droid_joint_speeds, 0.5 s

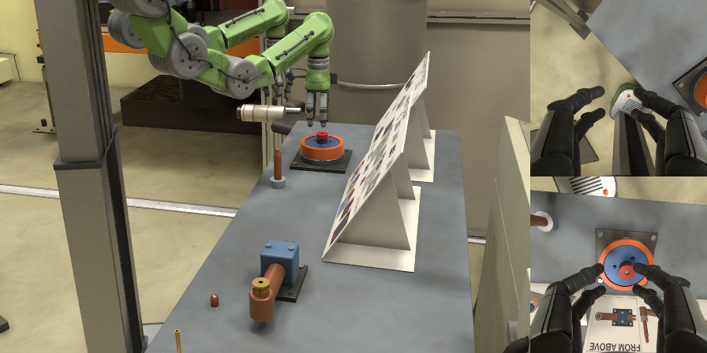R joints -37 27 22 60 126 141 87, 503 127 138, 1 1 -100, 24 97 1, 40, tips 19 -28 146, 18 28 147, -18 29 146, -18 -28 147. L joints 30 -32 91 45 48 -131 134, 410 388 140, 0 -1 -100, 43 -90 0, 40, tips 18 28 147, 18 -28 146, -18 -28 146, -18 27 146. Torso joints 825. Base. Camera 243 -1494 699, 6 91 -41, 100 -8 -2

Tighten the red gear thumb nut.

[0.00, -0.20, 0.46, -0.06, -0.44, 0.52, -0.36, 0.68, 0.000, 0.000, 0.000, 0.000, 0.000, 0.000, 0.000, 0.000, 0.000, 0.000, 0.000, 0.000, 0.00, 0.01, -0.01, -0.01, 0.00, 0.00, 0.00, 0.68, 0.000, 0.000, 0.000, 0.000, 0.000, 0.000, 0.000, 0.000, 0.000, 0.000, 0.000, 0.000, 0.000, 0.000, 0.000, 0.000]
